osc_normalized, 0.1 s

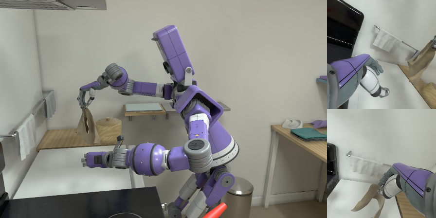R 571 6 347, 24 21 -95, 94 -28 17, 0, tips 15 42 123, 21 56 125, 4 55 125, -13 51 122. L 503 209 171, 3 -88 -47, -100 -3 -1, 50, tips 15 -14 124, 20 -79 126, 4 -79 125, -12 -80 122. Base. Camera 380 1310 724, -15 -95 -29, -99 15 2

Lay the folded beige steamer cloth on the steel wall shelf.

[0.000, 0.000, 0.000, 0.000, 0.000, 0.000, 0.99, 0.000, 0.000, 0.000, 0.000, 0.000, 0.000, 0.000, 0.000, 0.000, 0.000, 0.000, 0.000, 0.008, -0.020, 0.019, -0.007, 0.001, 0.014, -0.03, 0.000, 0.000, 0.000, 0.000, 0.000, 0.000, 0.000, 0.000, 0.000, 0.000, 0.000, 0.000, 0.000, 0.000, 0.000]
